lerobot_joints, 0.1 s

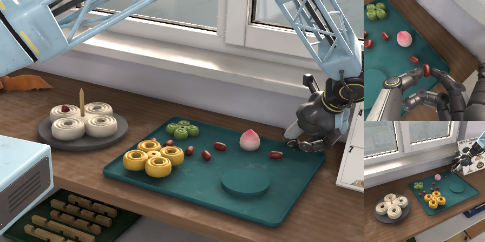R joints 47 58 7 80 42 46 -25, 756 -432 68, 43 37 -82, 65 -76 0, 14, tips 0 -13 176, 30 124 157, 0 24 181, -30 -25 119. Torso joints 523. Camera -548 -597 716, 85 31 -42, 35 -94 2
{"j1.pos": 46.9, "j2.pos": 58.2, "j3.pos": 6.7, "j4.pos": 80.2, "j5.pos": 41.6, "j6.pos": 46.0, "j7.pos": -24.6, "grip.pos": 9, "thumb_x.pos": 0.0, "thumb_y.pos": -13.3, "thumb_z.pos": 175.8, "index_x.pos": 30.3, "index_y.pos": 124.0, "index_z.pos": 157.1, "middle_x.pos": 0.0, "middle_y.pos": 23.7, "middle_z.pos": 181.2, "ring_x.pos": -30.3, "ring_y.pos": -25.3, "ring_z.pos": 119.0, "t1.pos": 522.7}

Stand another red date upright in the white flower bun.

{"j1.pos": 43.1, "j2.pos": 53.4, "j3.pos": 4.6, "j4.pos": 84.3, "j5.pos": 39.8, "j6.pos": 44.9, "j7.pos": -20.7, "grip.pos": 0, "thumb_x.pos": 0.0, "thumb_y.pos": -7.8, "thumb_z.pos": 173.5, "index_x.pos": 30.3, "index_y.pos": 123.9, "index_z.pos": 157.2, "middle_x.pos": 0.0, "middle_y.pos": 17.2, "middle_z.pos": 179.2, "ring_x.pos": -30.3, "ring_y.pos": -25.3, "ring_z.pos": 118.9, "t1.pos": 522.6}
